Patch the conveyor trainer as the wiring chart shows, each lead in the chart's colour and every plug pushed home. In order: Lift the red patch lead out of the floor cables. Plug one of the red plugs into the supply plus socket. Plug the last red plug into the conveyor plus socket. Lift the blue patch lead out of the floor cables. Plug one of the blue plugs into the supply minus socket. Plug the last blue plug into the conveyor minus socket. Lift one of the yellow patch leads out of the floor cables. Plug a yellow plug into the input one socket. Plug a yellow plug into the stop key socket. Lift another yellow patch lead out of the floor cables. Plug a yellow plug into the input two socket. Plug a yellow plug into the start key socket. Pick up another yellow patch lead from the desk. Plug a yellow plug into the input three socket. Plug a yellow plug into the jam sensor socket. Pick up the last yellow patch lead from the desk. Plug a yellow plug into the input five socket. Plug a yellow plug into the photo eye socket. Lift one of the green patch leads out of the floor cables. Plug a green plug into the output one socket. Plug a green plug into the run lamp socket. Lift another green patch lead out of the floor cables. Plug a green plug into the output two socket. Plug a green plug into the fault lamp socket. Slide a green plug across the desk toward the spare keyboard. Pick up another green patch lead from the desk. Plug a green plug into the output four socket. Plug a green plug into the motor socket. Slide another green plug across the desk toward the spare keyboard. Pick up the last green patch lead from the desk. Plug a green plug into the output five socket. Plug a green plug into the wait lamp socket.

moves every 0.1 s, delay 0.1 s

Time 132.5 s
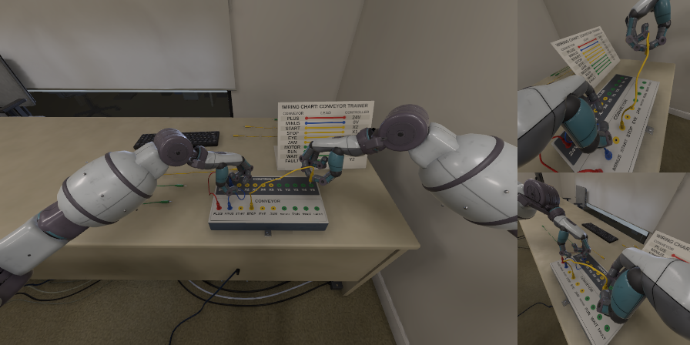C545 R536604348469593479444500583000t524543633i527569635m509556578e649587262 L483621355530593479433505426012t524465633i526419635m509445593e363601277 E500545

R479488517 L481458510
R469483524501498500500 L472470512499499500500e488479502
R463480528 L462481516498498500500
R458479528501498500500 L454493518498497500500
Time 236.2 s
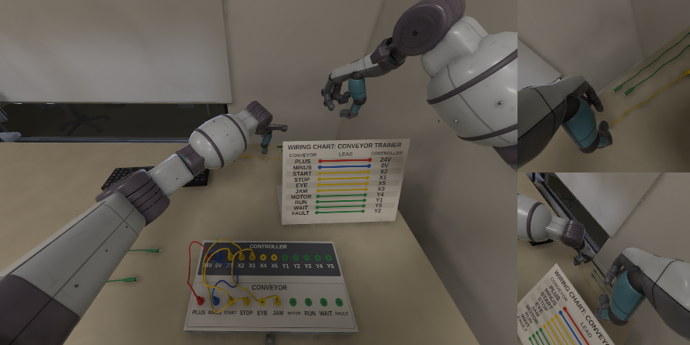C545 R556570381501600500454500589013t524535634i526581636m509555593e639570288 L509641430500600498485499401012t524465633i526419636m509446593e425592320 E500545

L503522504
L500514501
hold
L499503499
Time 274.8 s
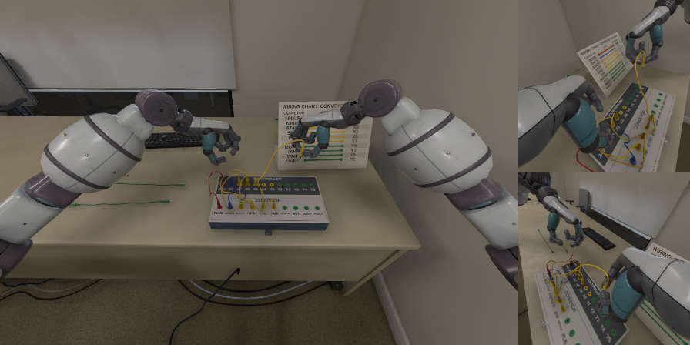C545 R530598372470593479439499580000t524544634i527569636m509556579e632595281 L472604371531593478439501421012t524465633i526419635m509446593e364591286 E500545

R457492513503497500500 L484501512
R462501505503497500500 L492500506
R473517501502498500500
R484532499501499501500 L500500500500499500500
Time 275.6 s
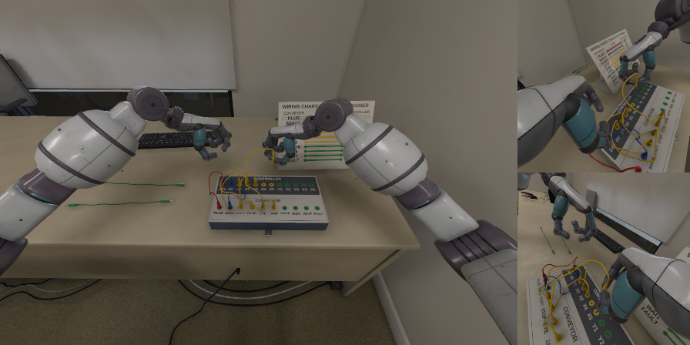C545 R510619377471593480435496576000t524544634i527569636m509556579e617605288 L466604376531592477441499419012t524465633i526419635m509446593e363590286 E500545

R500544500
R500535500
R500523500500500500500
R500514500
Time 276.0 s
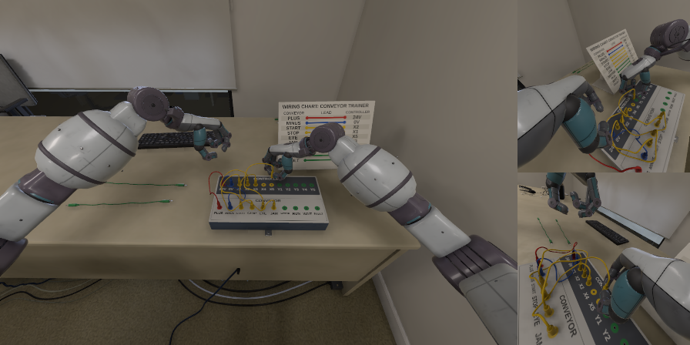C545 R510634377471593480435496576000t524544634i527569636m509556579e616611284 L466604376531592477441499419012t524465633i526419635m509446593e363590286 E500545

R500506499
R500502499
R500500500
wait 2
R500500500
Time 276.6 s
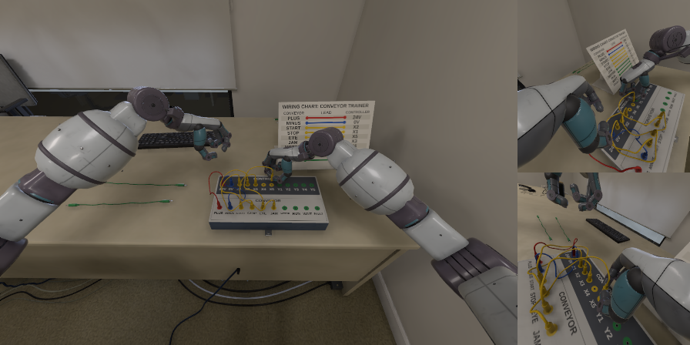C545 R510635377471593480435496576000t524544634i527569636m509556579e615611283 L466604376531592477441499419012t524465633i526419635m509446593e363590286 E500545

R500502500501500500500
R500503499501500499500
R500504499501500499500
R500504499501500499500
R500505499
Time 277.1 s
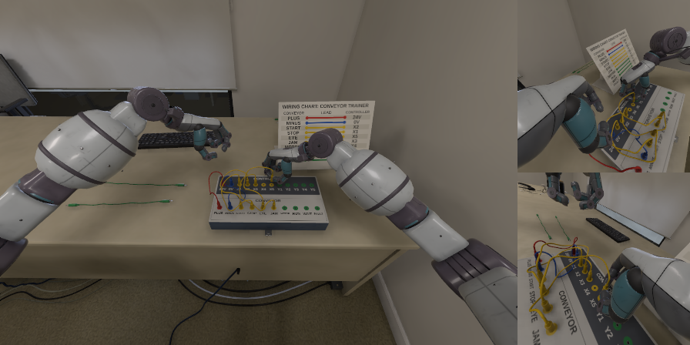C545 R510637376471594481435496576000t524544634i527569636m509556579e616612283 L466604376531592477441499419012t524465633i526419635m509446593e363590286 E500545

R499506499
R500506500
R500507500
R500506500
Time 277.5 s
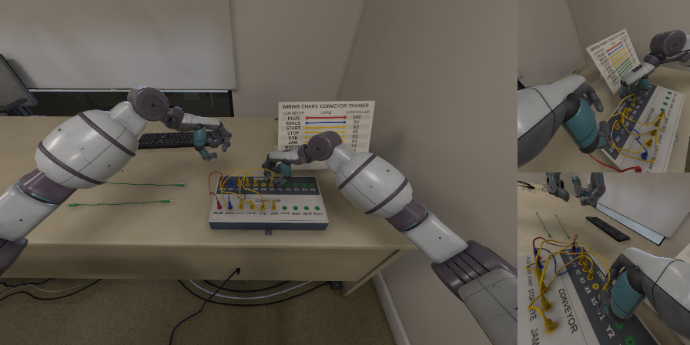C545 R510639376472594481435496576000t524544634i527569636m509556579e615612282 L466604376531592477441499419012t524465633i526419635m509446593e363590286 E500545

R500507500
R500508500 L500500500
R500510500
R500509500
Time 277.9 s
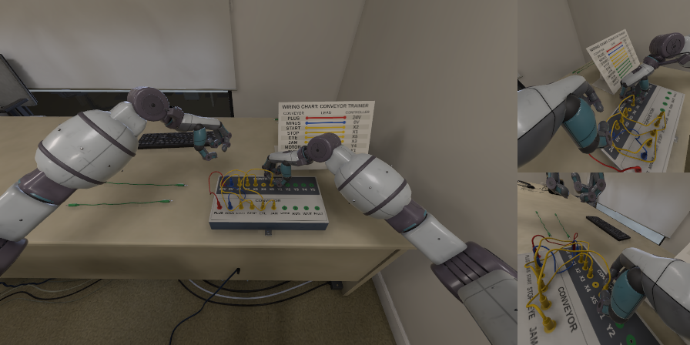C545 R510641376472594482435495576000t524543633i527568636m509556579e615613282 L466604376531592477441499419012t524465633i526419635m509446593e363590286 E500545

R500511500
R500512500
R500514500
R500513500
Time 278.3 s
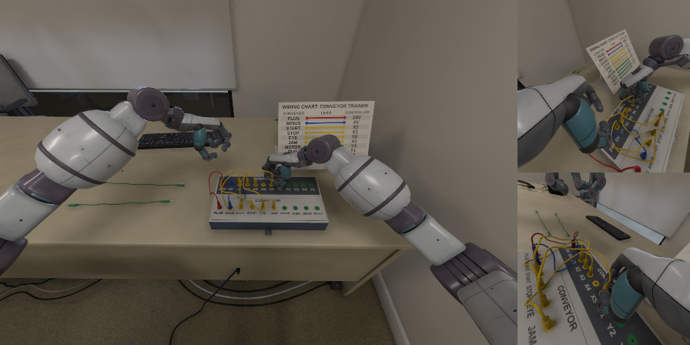C545 R510642377472594482435495576000t524543633i527568635m509556579e615614282 L466604376531592477441499419012t524465633i526419635m509446593e363590286 E500545

R500514500t503519491i504483490
R500501501
hold
hold
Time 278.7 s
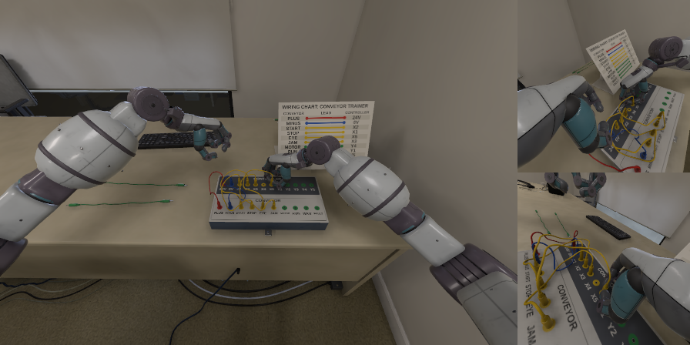C545 R510642377472594481435496576000t524543634i527568635m509556579e615614282 L466604376531592477441499419012t524465633i526419635m509446593e363590286 E500545

hold
hold
hold
R500502500t501511495i502490495 L495502501500499500500
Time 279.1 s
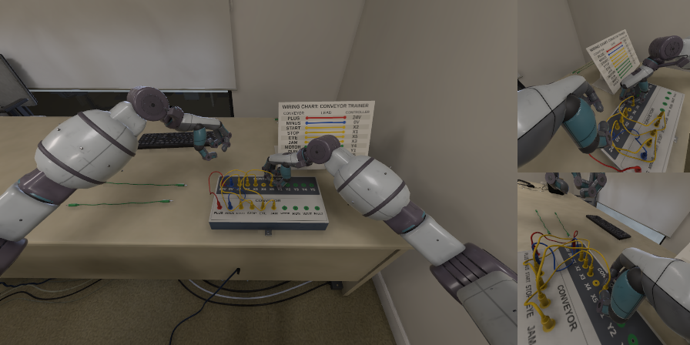C545 R510642377472594482435496576000t524543634i527568636m509556579e615614282 L466604376531592477441499419012t524465633i526419635m509446593e363590286 E500545

Rt500501500i500499500 L488504501500498501500
Rt500499500i500501500 L478507502501497502500
L469510504501496503500
R500500500t500499500i500501500 L458513505501494504500
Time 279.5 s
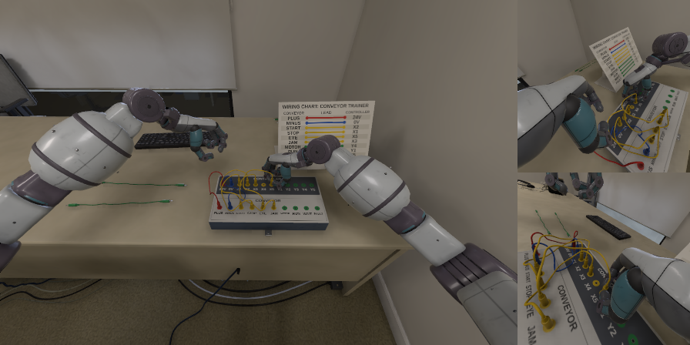C545 R510642376472594482435495576000t524542634i527569636m509556579e615614282 L461605376530593478443499418012t524465633i526419635m509446593e360590283 E500545

R501498501t500499500i500501500 L452515505501493505500
R504494503t500495500i499504500 L449516505502492505500
R507489505t500491501i498511499m500499506 L450516505502492505500
R511485507t500492500i499510499m500500507 L449516505502492505500e481489478
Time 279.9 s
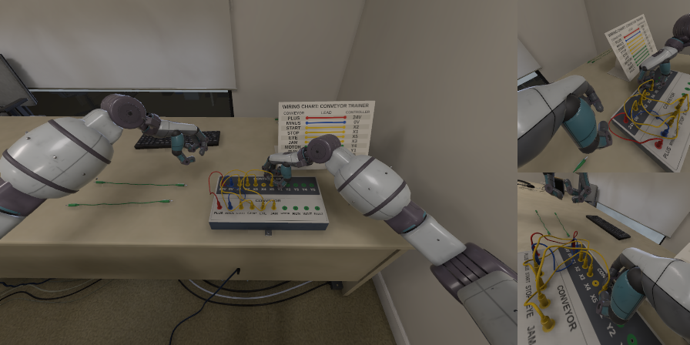C545 R511641377472594482435495576005t524539634i527573636m509556579e616613282 L440612379526595484453497412012t524465633i526419635m509446593e351587272 E500545

R514481509t500497500m500500507 L450516505502493505500e482488479
R516476511t500501499m499500507 L449516505502493506500
R516469512t500502499m499499506 L449515506502492506500
R514462510m500499505 L449516505502492505500
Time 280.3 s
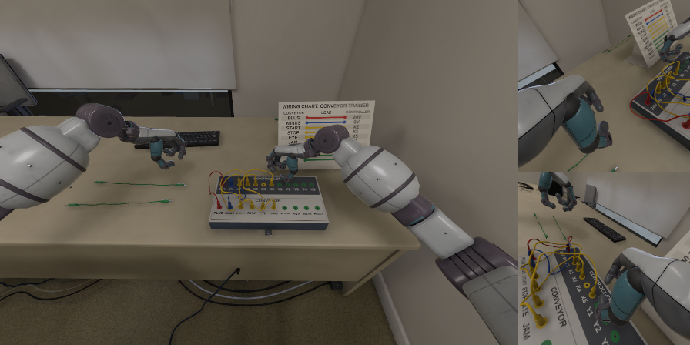C545 R517631381472594482435495576014t524534634i526581635m508555589e618608285 L419619382520597489463497407012t524465633i526419635m509446593e344582263 E500545

R512455508t500501500 L450516505502492505500
R512452504m500500501 L449516505502493505500
R515455499500501499500 L450516505501493505500
R522463494500502498500 L450516505501492506500e492491488
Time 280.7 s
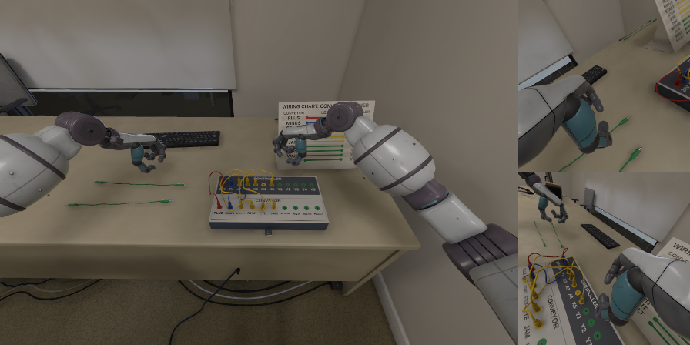C545 R522616383472594482435495576012t524535633i526582635m509554593e620602288 L400625384516598492472497404012t524465633i526419635m509446593e341580258 E500545

R531472489500503498500 L450516505502492506500
R539482483500503498500 L449515505502492506500
R544489479500504497500e535485473 L451516505502492505500
R546493478500504496500 L451515505502492505500
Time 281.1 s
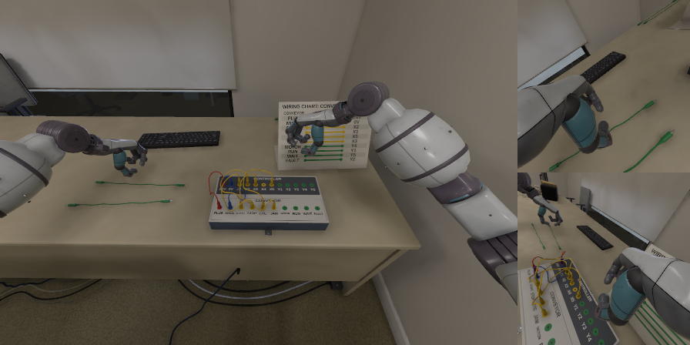C545 R536603378474595484439497579012t524535633i526582635m508554593e633594281 L376632387508600496485497401012t524465633i526419635m509446593e338577253 E500545

R544493479499504496500 L451517505502493505500
R536495482499503497500 L456520505502494505500
R527496487499503498500 L464524504502495505500
R516498492 L476526503501496504500
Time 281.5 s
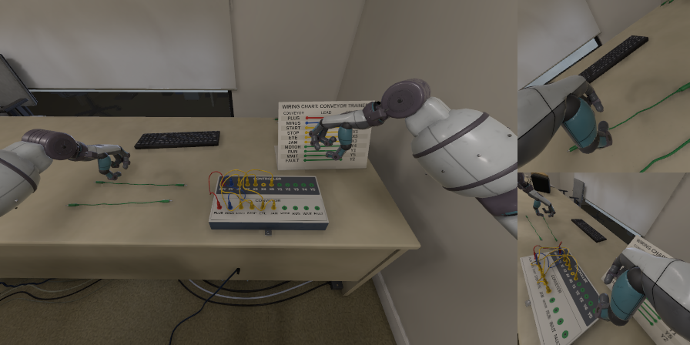C545 R551600371478596485443499582012t524535633i526582635m508554593e642589272 L358638390503600499494499400012t524465633i526419635m509446593e337578252 E500545

R508499497 L486526502
L494520501
L499514500
L501507500
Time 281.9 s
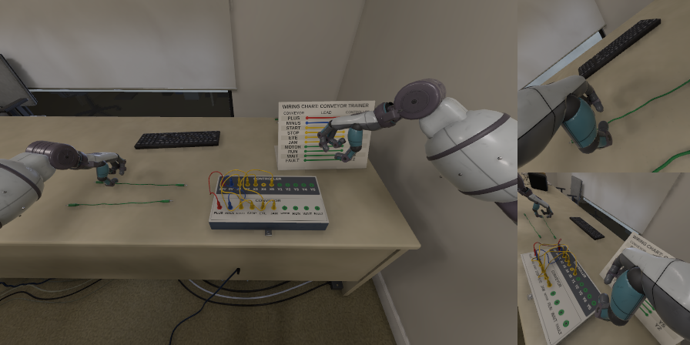C545 R556600368478596485444500583012t524535633i526582635m508554593e645588268 L351648390500600499497499400012t524465633i526419635m509446593e339581252 E500545

hold
hold
L500500500500499500500
hold
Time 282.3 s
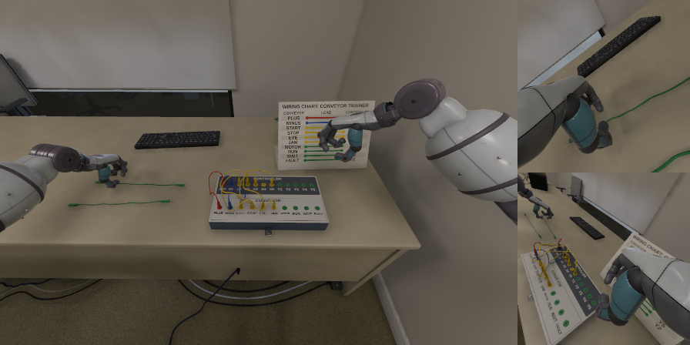C545 R556600368478596485444500583012t524535633i526582635m508554593e645588269 L351650391500600500497500400012t524465633i526419635m509446593e339582252 E500545

hold
hold
L500502500
L500504500
L501506501
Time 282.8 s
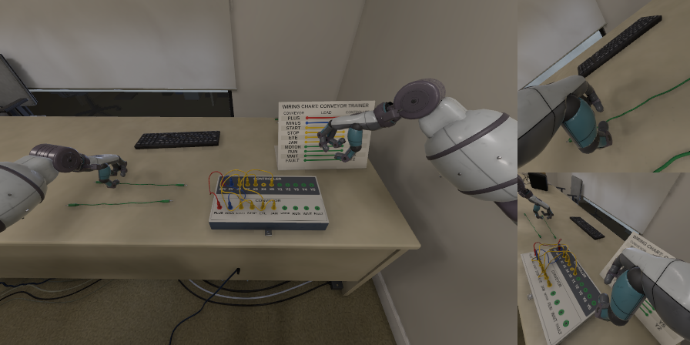C545 R556600369478596485444500583012t524535633i526582635m508554593e645588269 L351651391500600500498500400012t524465633i526419635m509446593e339582252 E500545

L501506501
L500506501e500498501
L500506501e500498501
L500505501e501501501
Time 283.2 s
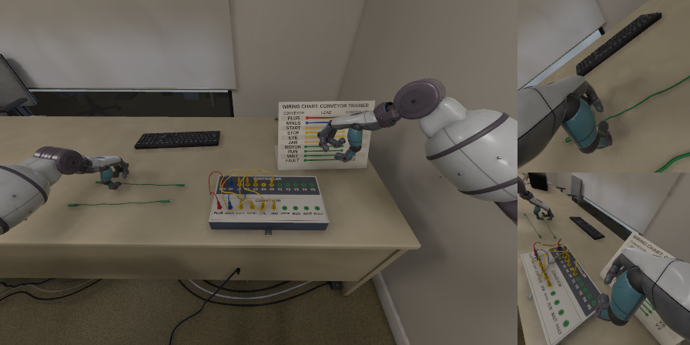C545 R556600369478596485444500583012t524535633i526582635m508554593e645588269 L351653391500600500498500400012t524465633i526419635m509446593e339583252 E500545

L501506500500501500500
L500505500
L500505500
L500505500
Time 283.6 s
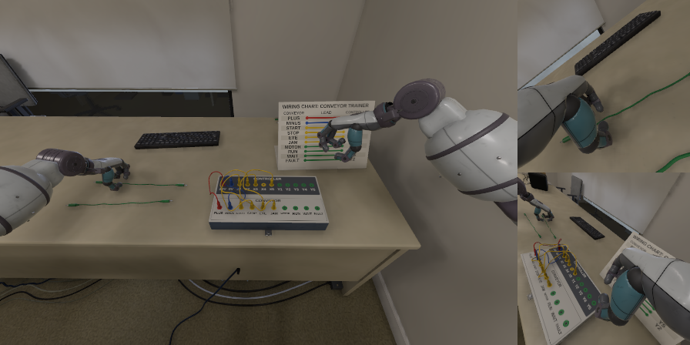C545 R556600369478596485444500583012t524535633i526582635m508554593e645588269 L351655391500600500497500400012t524465633i526419635m509446593e340583253 E500545

L500505500
L500505500
L500505500
L500505500
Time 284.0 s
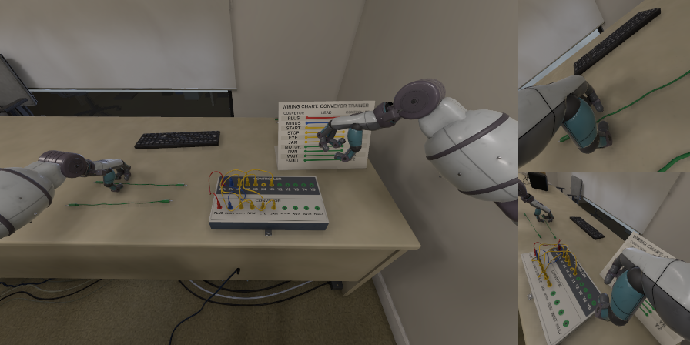C545 R556600369478596485444500583012t524535633i526582635m508554593e645588269 L351657391500600500497500400012t524465633i526419635m509446593e340584253 E500545

L500500500
hold
Li500499501
hold
